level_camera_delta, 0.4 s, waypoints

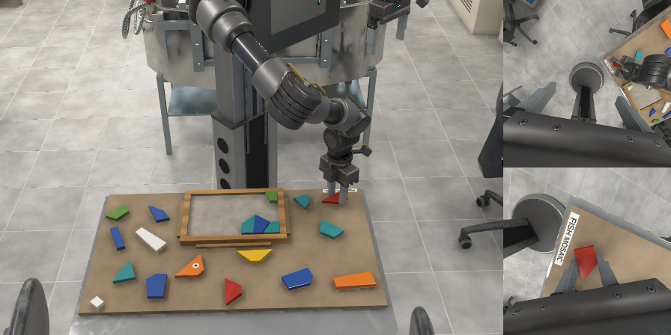R 216 1139 1338, 0 100 0, 60 0 -80, 35. L 337 735 1486, 0 100 0, -75 0 -66, 110. Base. Camera 1172, -1 61 79, 100 2 0

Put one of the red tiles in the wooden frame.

R499496500500500500465 L500500500 B500500500
